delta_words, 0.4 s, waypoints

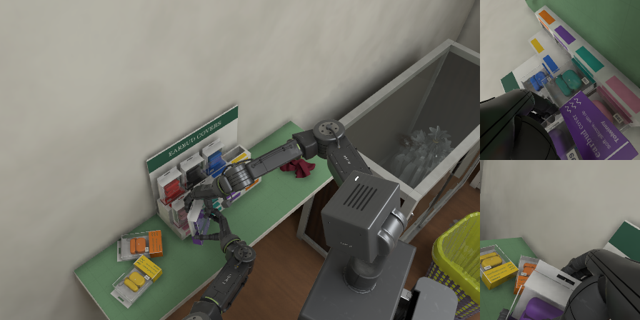R -102 1147 758, -20 95 -23, -94 -12 31, 45, tips 12 10 105, 18 69 106, 4 66 106, -10 67 102, -23 70 91. L -87 1217 758, -93 16 33, -33 -1 -94, 81, tips 12 12 102, 18 -87 105, 3 -83 106, -10 -83 103, -23 -82 89. Base. Camera 2207, 2 76 65, 100 -3 0

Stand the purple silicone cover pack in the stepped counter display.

R right 0 tipaway 0 close 14t500506500i500491500m500490500r500493500l500490500 L right 0 tipaway 0 close 11t500480504i499510502m500509500r500504500l500501500 B500500500
